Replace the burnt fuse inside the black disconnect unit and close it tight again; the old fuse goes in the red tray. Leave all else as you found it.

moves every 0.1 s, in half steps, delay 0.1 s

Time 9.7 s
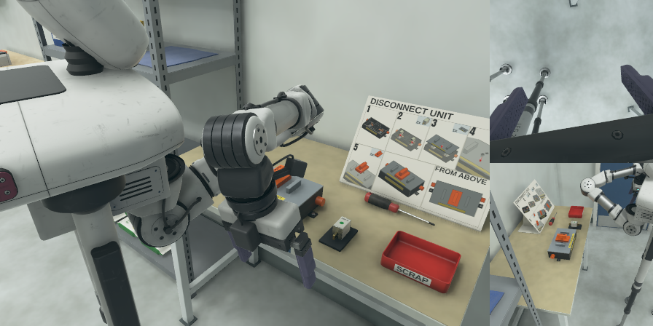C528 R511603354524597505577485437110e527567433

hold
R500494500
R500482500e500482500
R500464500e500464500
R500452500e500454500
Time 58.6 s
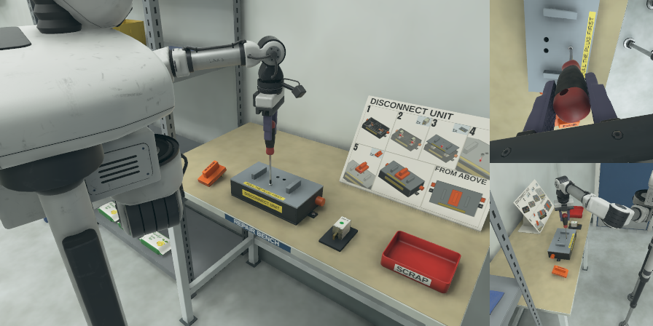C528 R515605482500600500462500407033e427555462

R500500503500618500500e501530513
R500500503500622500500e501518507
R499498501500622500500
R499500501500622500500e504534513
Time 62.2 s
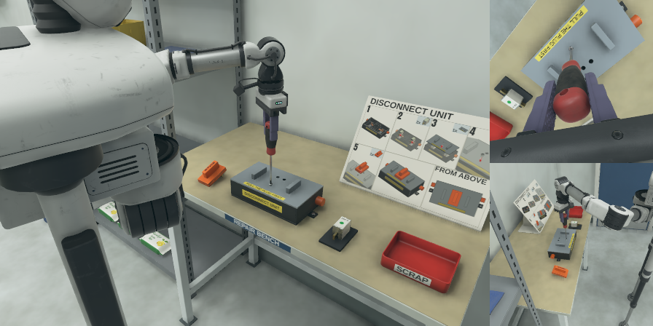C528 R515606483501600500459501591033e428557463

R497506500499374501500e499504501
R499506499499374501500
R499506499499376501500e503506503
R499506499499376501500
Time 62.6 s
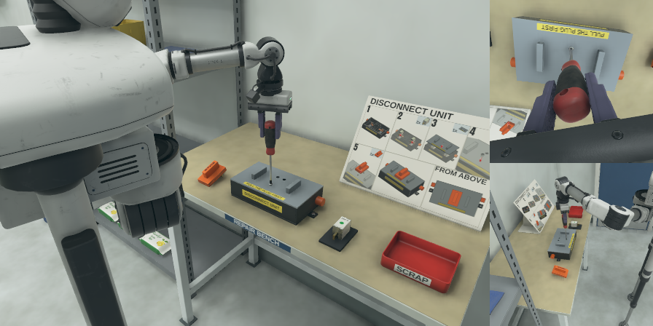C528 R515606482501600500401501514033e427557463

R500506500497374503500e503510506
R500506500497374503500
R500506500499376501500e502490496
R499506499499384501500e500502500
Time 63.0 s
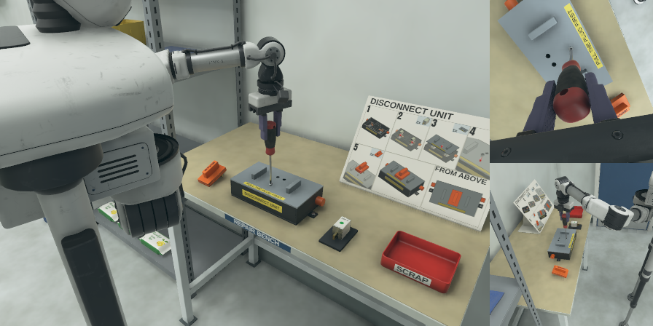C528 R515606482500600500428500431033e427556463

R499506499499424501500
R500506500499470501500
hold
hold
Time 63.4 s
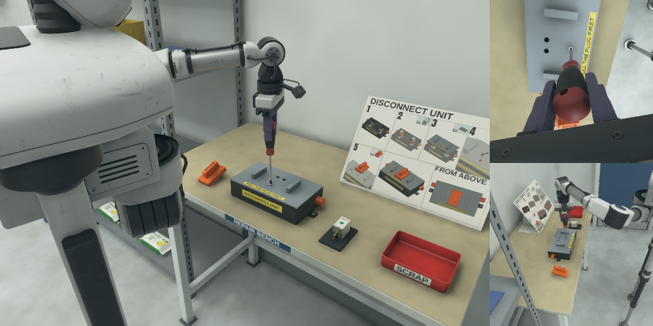C528 R515606482500600500464500407033e427556463

hold
R499494499
R499482499499506501500
R499480499500548500500
R499490501500594500500
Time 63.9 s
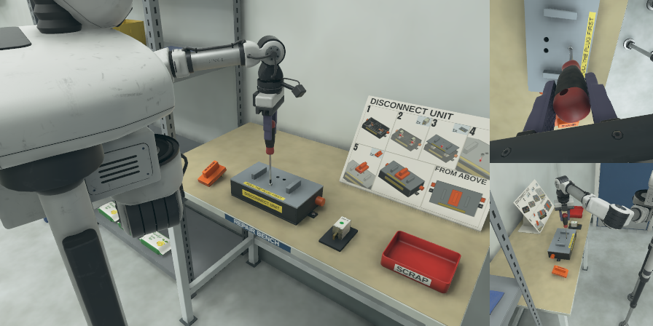C528 R515605482500600500462500407033e427556463

R500500503500618500500e505538517
R500502503500622500500
R499500501501622499500e504528510
R499500501503622500500e501504501
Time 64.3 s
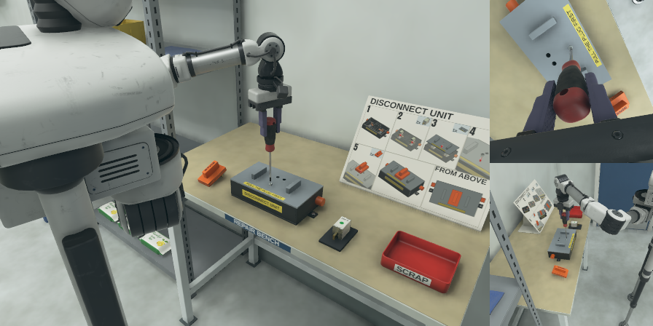C528 R515604482500600499404500470033e428565467

R501498501501624501500e504500502
R503498500501624501500e501492499
R501500501500622500500e503500500
R500500500500622500500e499496499
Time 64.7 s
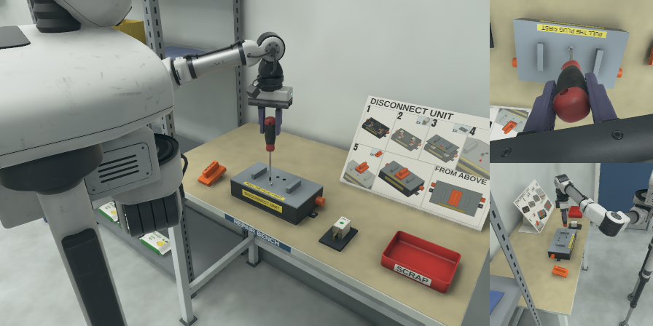C528 R515604483500600500418500557033e429564466

R501500499500622500500e500500500
R501500501501622499500e503508503
R501500501501624499500e499498499
R501500499500624500500e500500500
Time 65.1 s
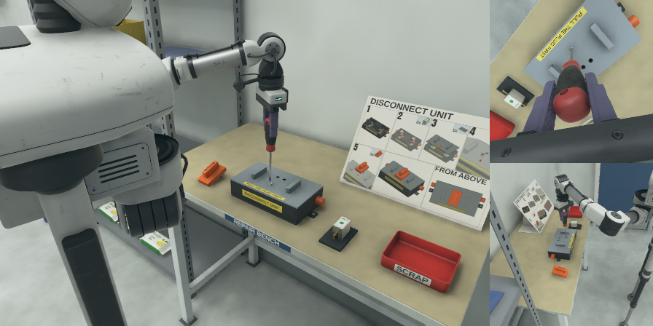C528 R515604483500600500481500598033e429565467

R500498497501622501500e501494499
R501500499501622499500e500500500
R500500500501622499500e499498499
R500500500500622500500e499496499
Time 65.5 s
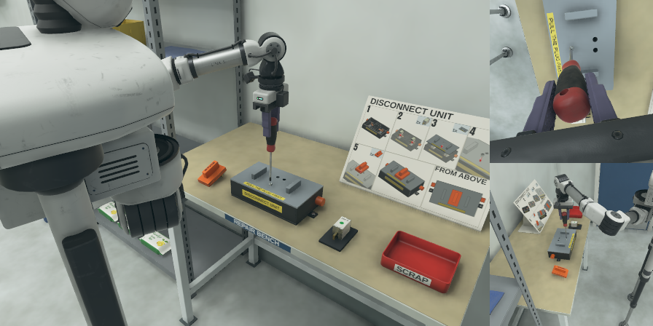C528 R516604482500600500573500568033e429565466

R501498499500624500500e503506503
R501498499501624499500e500500500
R499500499501622499500e497502500
R497502497500614500500e497500500
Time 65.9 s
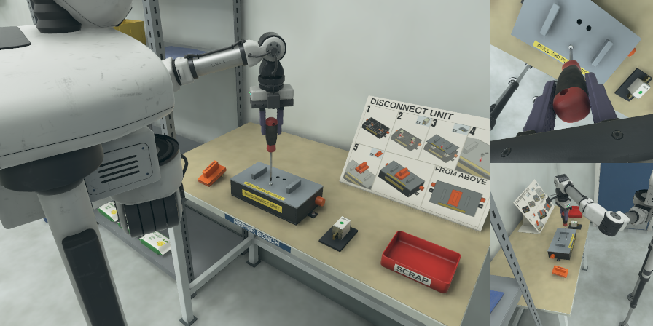C528 R516604482500600500600500496033e429565467

R499514499500574500500e496492496
R500526500500520500500e496492496
R501518501500454500500e496484493
R501508501500404500500e497484494
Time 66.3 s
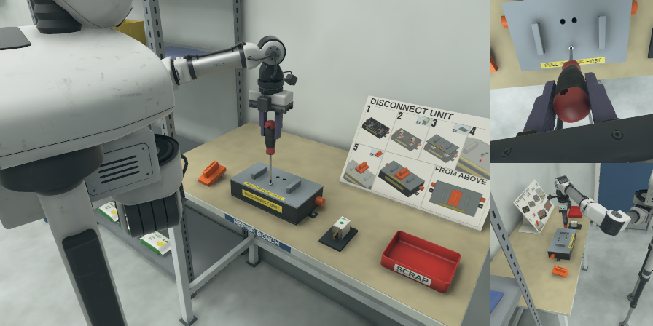C528 R515606482500600500586500449033e428562466

R501506501500380500500e499482493
R501506501500376500500
R500506503500376500500e500472489
R500506503499376501500e499490496
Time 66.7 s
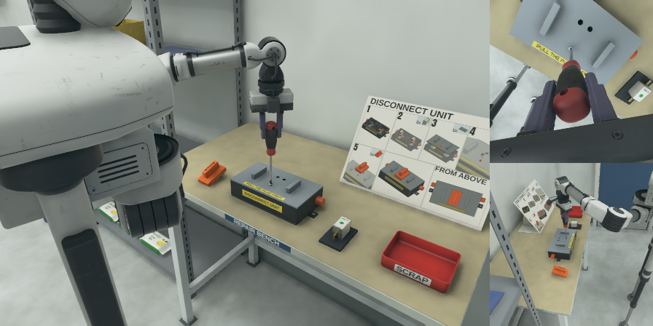C528 R516606482500600500598500520033e428559464

R500506503499376501500
R500506503499376501500e500500500
R499506501500374500500
R499506501499374501500e500508503
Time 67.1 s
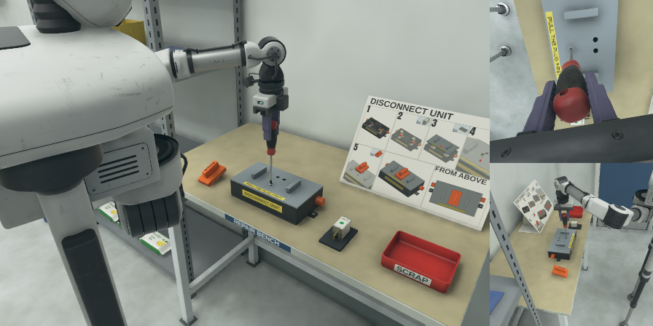C528 R516606482501600499536500593033e428556463

R499506501499376501500
R499506501499376501500e501510504
R497506500499376501500
R497506500499376501500e501502501
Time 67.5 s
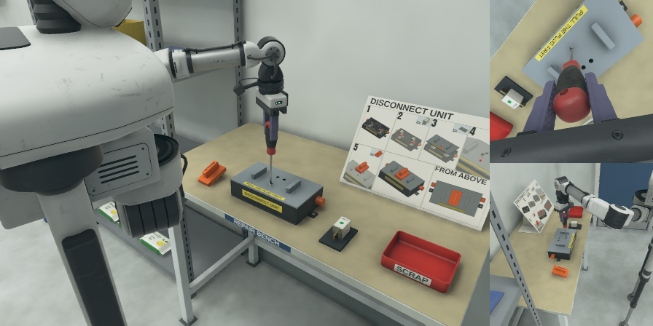C528 R515606482501600500459501591033e427557463

R497506500499374501500e500500500
R499506499499374501500e503506503
R499506499497376503500e501502501
R499504499497376503500e503504503
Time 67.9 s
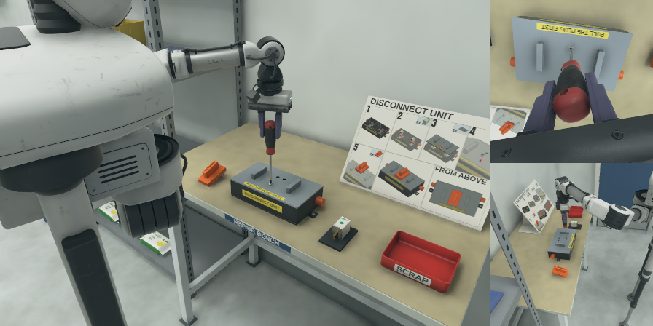C528 R515606482501600500401501513033e427557463

R499502499499376501500e501500501
R499496499499376501500e501494499
R500486497497376500500
R500476497497384500500e504490496
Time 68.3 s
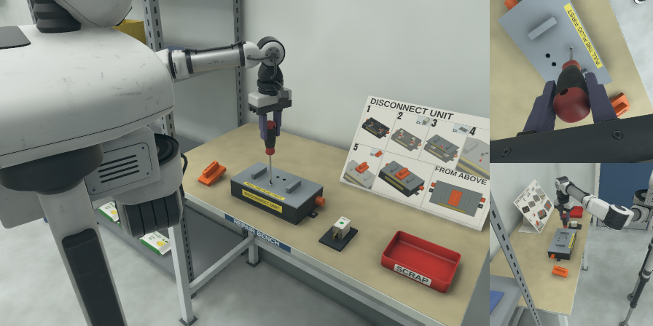C528 R515606482500600500421500439033e427557463

R500480497500426500500e504502502
hold
hold
hold
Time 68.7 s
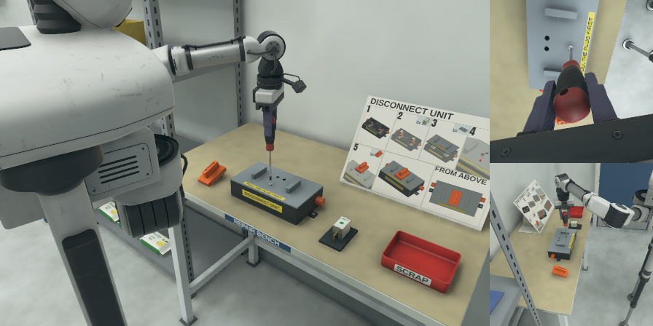C528 R515603482500600500464500407033e428555463

R500480500
R498460504499504499500
R491448522500520494500
R481450547503538489500
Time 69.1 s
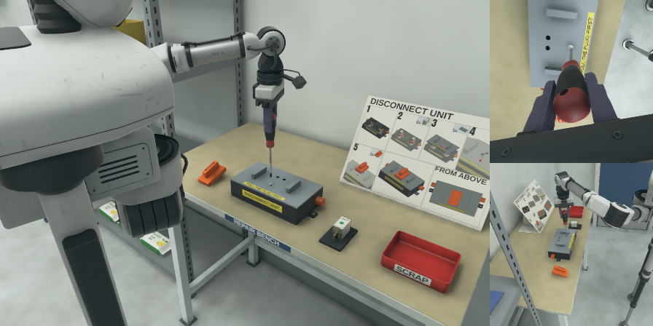C528 R515599482500600500463500407033e428554462

R470468571506562483500e474532505
R464492585509582481500e466550507
R461506593514590479500e467562509
R461512593518590478500e473564509
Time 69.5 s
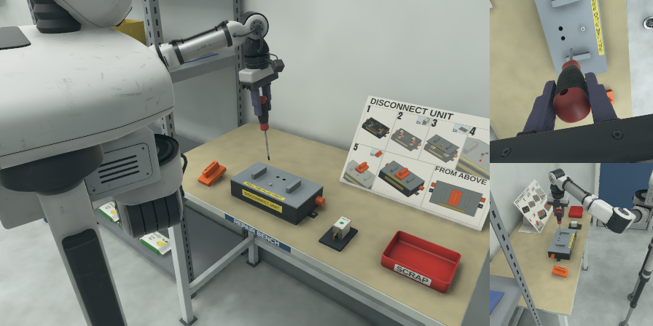C528 R509592496512599501429509430033e423561463

R461518591522590480500e477564508
R464526588526590481500e481564506
R467536585530588483500e484562504
R467544582533586483500e490558504
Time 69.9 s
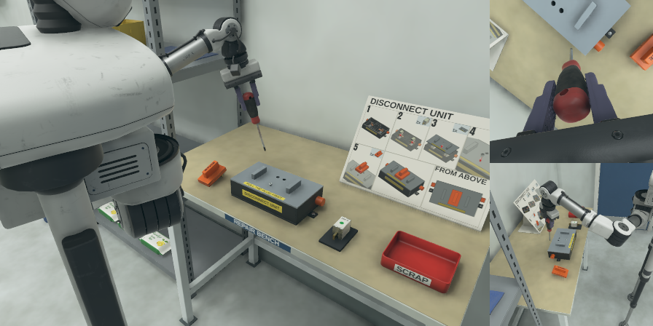C528 R501597517529596501404529499033e418577465

R467550579536586483500e490556501
R467554577540586485500
R469558575543584485500
R469560572544582486500
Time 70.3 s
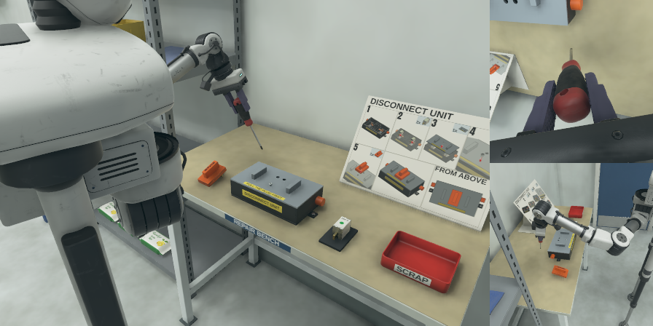C528 R494608533543590503428532562033e417590466

R472564567547580489500e511546503
R475568556548576490500e508538503
R477576535541562494500e497540497
R473578512530546500500
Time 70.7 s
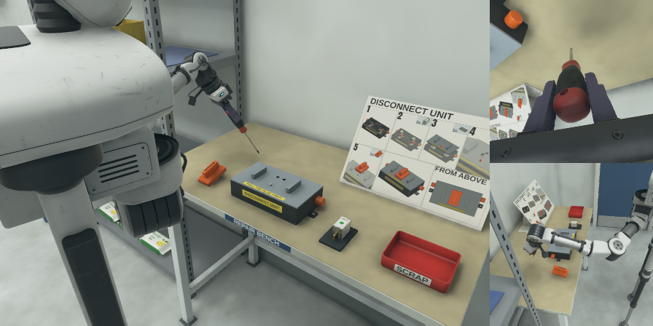C528 R489621545551586503472514595033e419597467

R455574498515524502500
R441564495506508503500
R435574495
R444580495
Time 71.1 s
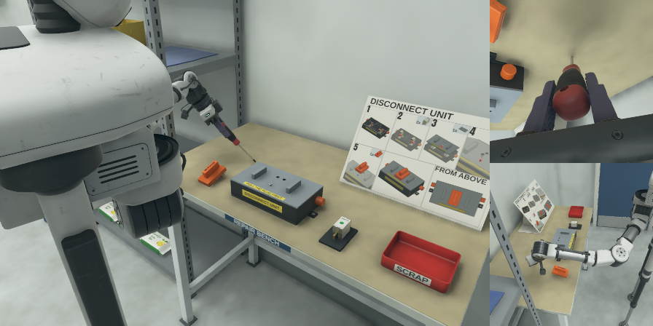C528 R478637546553585504493499600033e413608462

R452582495498500504500e481536479
R461580496500500506500e484530480
R470574497e492524488
R480562499
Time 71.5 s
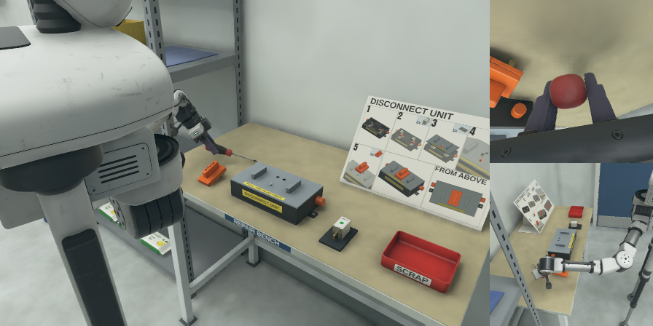C528 R469651545552585504493500600031e410614459

R489546500498500507490
R493532498
R494520500
hold
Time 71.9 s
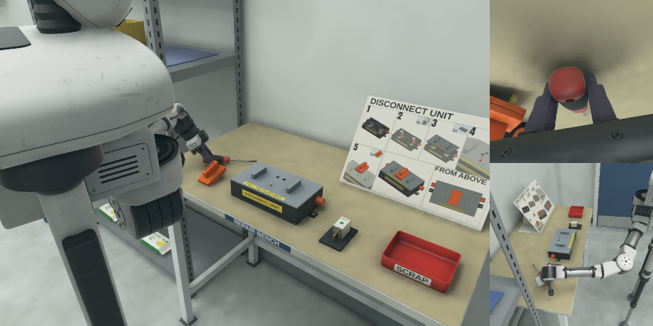C528 R467661545551586503493500600032e410618457

R497504500
hold
hold
hold
R497504500498500504525
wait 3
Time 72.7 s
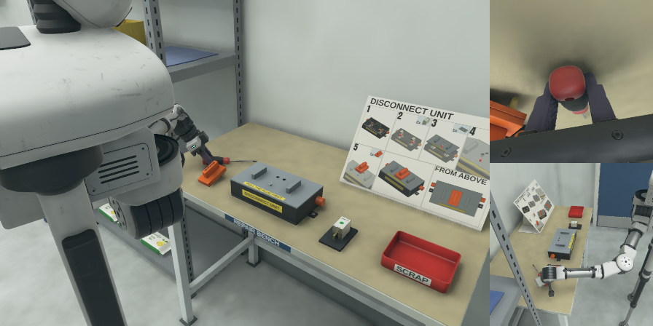C528 R467662545551586503493500600032e410618457

R497504503
hold
R500492503
R501474501500498500500
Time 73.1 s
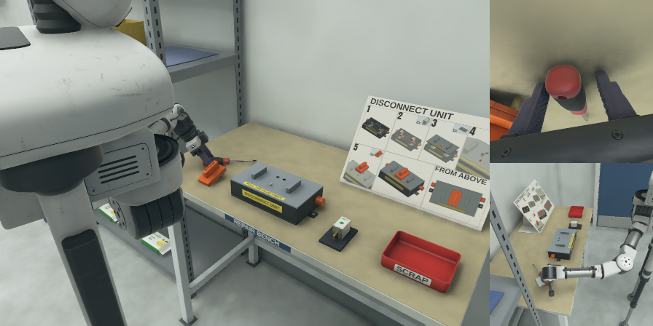C528 R466662545550587503494501600055e410618457

R504444499503502500500
R505420493506508500500e486462502
R509406483513518502500
R514402474525534507500
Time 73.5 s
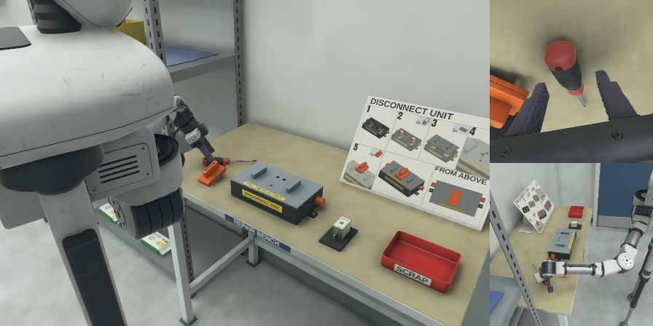C528 R467652544550587504495499600056e408614458

R520402463536548510500
R523400457542556513500e471460489
R527402453543560514500e474458489
R529404452546562514500e478460491
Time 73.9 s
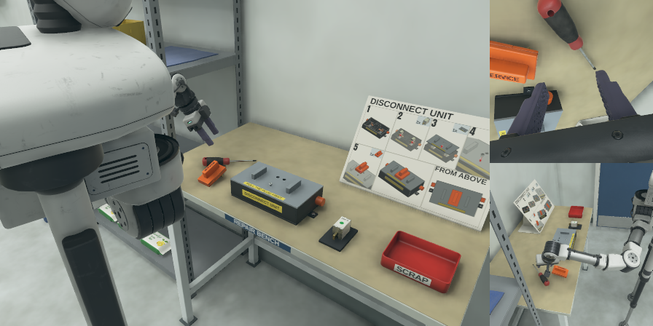C528 R471628536546588510533472590056e401604456

R536412445546566514500e481466491
R543422435546568517500
R555442427546566520500
R564464422543564520500e492488494
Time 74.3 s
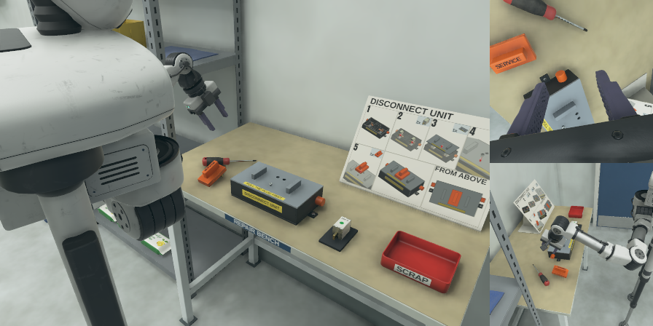C528 R477612526543588518568455557056e399599454

R568488418539560521500e500492500
R570508419535552520500e501498501
R572524419529546519500e511500509
R572530422526542519500e515500513
